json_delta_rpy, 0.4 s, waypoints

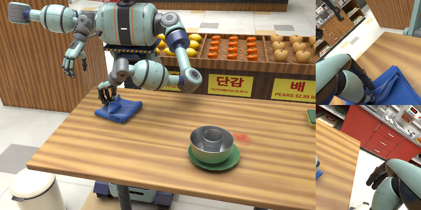R 406 -129 156, 0 -1 -100, 96 -29 0, 60, tips 14 9 125, 21 84 126, 4 84 125, -12 85 122. L 447 26 38, 0 -1 -100, 30 95 -1, 0, tips 15 -40 125, 22 -54 126, 3 -53 125, -13 -47 121. Camera 1468 531 717, -81 -23 -54, -24 97 -4

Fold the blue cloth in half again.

{"right": {"position": {"x": 0.0, "y": -0.1, "z": -0.1}, "thumb": {"thumb_x": 0.1, "thumb_y": 0.1, "thumb_z": 0.0}, "index": {"index_x": 0.0, "index_y": 0.2, "index_z": 0.0}, "middle": {"middle_x": 0.2, "middle_y": 0.3, "middle_z": 0.0}}, "left": {"position": {"x": -2.8, "y": -8.4, "z": 11.7}, "thumb": {"thumb_x": 2.0, "thumb_y": -20.0, "thumb_z": -7.7}, "index": {"index_x": -1.3, "index_y": 13.0, "index_z": -4.3}, "middle": {"middle_x": 0.7, "middle_y": 5.6, "middle_z": -2.7}, "ring": {"ring_x": 0.0, "ring_y": -0.7, "ring_z": -0.1}}}
